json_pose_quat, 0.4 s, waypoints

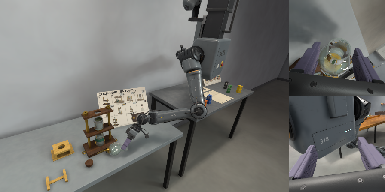R 227 -136 530, -71 70 10, 70 71 4, 81. L 177 674 56, 6 69 -72, -50 65 58, 64. Base. Camera -353 1162 757, 57 -70 -42, -76 -65 5
{"right": {"position": [0.227, -0.136, 0.530], "rotation": [0.681, -0.242, -0.626, -0.293], "gripper": 0.081}, "left": {"position": [0.177, 0.674, 0.056], "rotation": [0.123, -0.227, 0.899, 0.353], "gripper": 0.064}, "base": [0.000, 0.000, 0.000]}

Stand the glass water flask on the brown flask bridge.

{"left": {"position": [0.178, 0.675, 0.054], "rotation": [0.122, -0.228, 0.900, 0.352], "gripper": 0.025}}
